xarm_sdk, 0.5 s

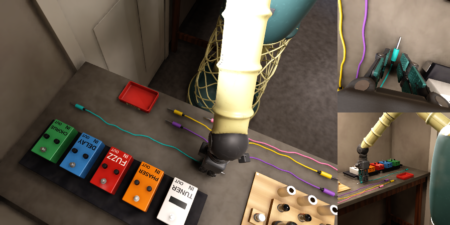R 800 -5 889, 0 0 -100, 100 -4 0, 30. Camera 1002 -72 1575, -42 -17 -89, -39 92 1
arm.set_servo_cartesian([800.3, -5.5, 889.3, -179.9, 0.0, 87.5])
arm.set_gripper_position(224)

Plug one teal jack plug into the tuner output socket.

arm.set_servo_cartesian([801.3, -6.1, 884.0, -180.0, 0.0, 87.5])
arm.set_gripper_position(229)
